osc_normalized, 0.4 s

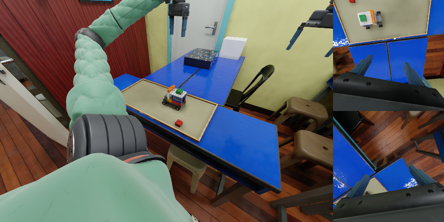R 875 152 1088, 0 0 -100, 0 -100 0, 110. L 592 655 1112, -1 -1 -100, -2 100 -1, 87. Camera 109 74 1218, 42 60 -68, 82 -58 0

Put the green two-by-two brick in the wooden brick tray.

[0.000, 0.000, 0.000, 0.000, 0.000, 0.000, -1.00, -0.107, -0.050, -0.162, -0.157, 0.112, 0.292, -0.56]
